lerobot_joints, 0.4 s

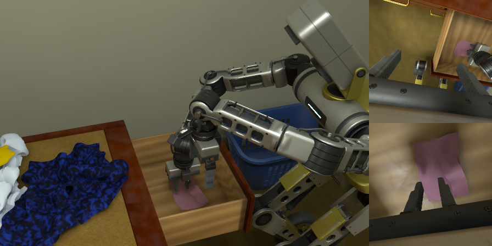R joints 70 29 -90 82 72 -82 -35, 483 -143 603, 0 -7 -100, -100 0 0, 30. L joints 119 19 -105 66 117 -97 44, 518 115 940, 0 0 -100, 0 -100 0, 110. Torso joints 212. Camera 853 943 1802, -25 -74 -62, -95 31 3
{"right_j1.pos": 70.4, "right_j2.pos": 28.5, "right_j3.pos": -90.1, "right_j4.pos": 81.8, "right_j5.pos": 71.6, "right_j6.pos": -81.7, "right_j7.pos": -34.8, "right_grip.pos": 27, "left_j1.pos": 119.4, "left_j2.pos": 19.2, "left_j3.pos": -105.0, "left_j4.pos": 65.6, "left_j5.pos": 117.0, "left_j6.pos": -97.4, "left_j7.pos": 44.5, "left_grip.pos": 100, "t1.pos": 211.8}

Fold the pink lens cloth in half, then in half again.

{"right_j1.pos": 68.5, "right_j2.pos": 25.3, "right_j3.pos": -90.9, "right_j4.pos": 73.8, "right_j5.pos": 72.7, "right_j6.pos": -82.1, "right_j7.pos": -39.2, "right_grip.pos": 20, "left_j1.pos": 119.4, "left_j2.pos": 19.2, "left_j3.pos": -105.0, "left_j4.pos": 65.6, "left_j5.pos": 117.0, "left_j6.pos": -97.4, "left_j7.pos": 44.5, "left_grip.pos": 100, "t1.pos": 211.8}
